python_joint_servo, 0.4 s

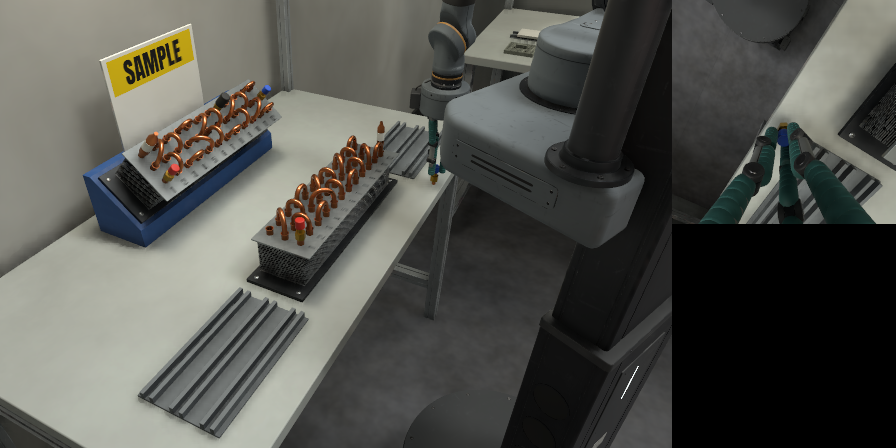R joints 81 -83 66 109 0 6 -11, 415 -144 48, 0 0 -100, -17 98 0, 15. Torso joints 871. Base. Camera -292 692 678, 64 -49 -60, -61 -79 0
arm.servo_j([1.412, -1.443, 1.153, 1.905, 0.000, 0.100, -0.192])
arm.gripper.move(0.015)
torso.move(0.871)
base.move(0.000, 0.000, 0.000)

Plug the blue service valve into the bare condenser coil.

arm.servo_j([1.396, -1.444, 1.073, 1.944, -0.018, 0.146, -0.180])
arm.gripper.move(0.000)
